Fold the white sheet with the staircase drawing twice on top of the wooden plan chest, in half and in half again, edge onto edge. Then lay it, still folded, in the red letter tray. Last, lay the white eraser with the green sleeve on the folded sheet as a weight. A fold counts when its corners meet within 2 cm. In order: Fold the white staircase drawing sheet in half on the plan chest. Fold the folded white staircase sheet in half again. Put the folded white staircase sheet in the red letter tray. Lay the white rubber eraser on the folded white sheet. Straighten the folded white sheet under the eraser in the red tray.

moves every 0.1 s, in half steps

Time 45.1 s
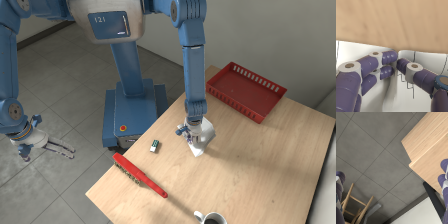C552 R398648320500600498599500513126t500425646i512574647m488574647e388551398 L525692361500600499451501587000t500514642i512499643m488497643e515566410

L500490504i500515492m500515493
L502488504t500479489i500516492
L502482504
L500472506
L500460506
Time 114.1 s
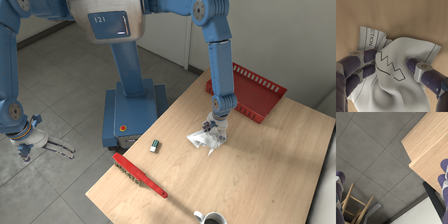C552 R398648320500600498599500513126t500425646i512574647m488574647e388551398 L551693366499600499567500426040t500529645i512474647m488470646e534569418

Lm500505500
hold
L502500506t500501501i500497501m500501501
L506504506502498498500t500519505i500479504m500483504
L506506508t500536503i500462502m500468502
Lt500541499i500459499m500463499
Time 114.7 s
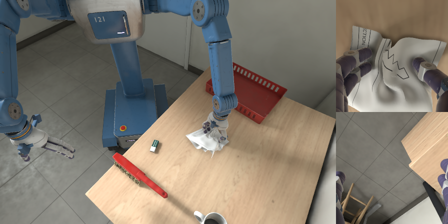C552 R397647320500600498599500513126t500425646i512574647m488574647e388551398 L552692366499600499567500426057t500538649i512464649m488463650e534570418

Lt500535494i500464495m500466495
Lt500524492i500473492m500470492
Lt500517492i500482493m500477492
L502500506500500498500i500489495m500486494
Lt500499500i500500499m500501500
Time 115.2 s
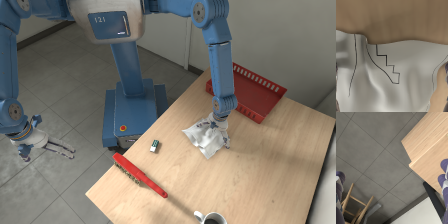C552 R398648320500600498599500513126t500425646i512574647m488574647e388551398 L552694367499600500567501426126t500584641i512416642m488415642e534571418

L500496506t500493504i500508503m500509504
Lt500492504i500510504m500511504
Lt500494503m500507503
Li500505503
Li500505502m500503502
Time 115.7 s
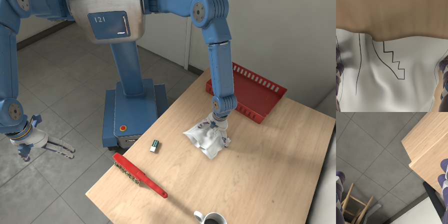C552 R398647320500600498599500513126t500425646i512574647m488574647e388551398 L552694367499600500567501426126t500576645i512423646m488424646e534570418

Lm500503501
hold
Li500504502m500503501
L500500504
hold
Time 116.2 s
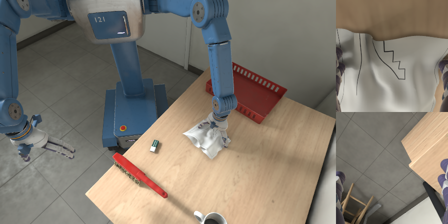C552 R398647320500600498599500513126t500425646i512574647m488574647e388551398 L551693367499600500567501426126t500575645i512425647m488426647e534571418

Li500504501m500503501
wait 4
L502500504498500498500
hold
hold
Lm500501500
L502496506
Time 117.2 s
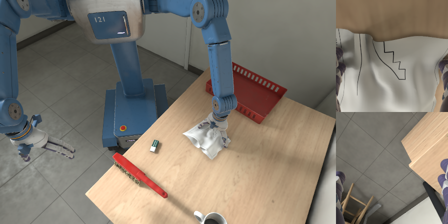C552 R398648320500600498599500513126t500425646i512574647m488574647e388551398 L551693367499600500567501426126t500575645i512426646m488426646e533571418

L502486506m500501501
L502474508i500502501
L502462510498498498500i500499500m500499500
L502460512i500498499
L502462514500500498500i500498499
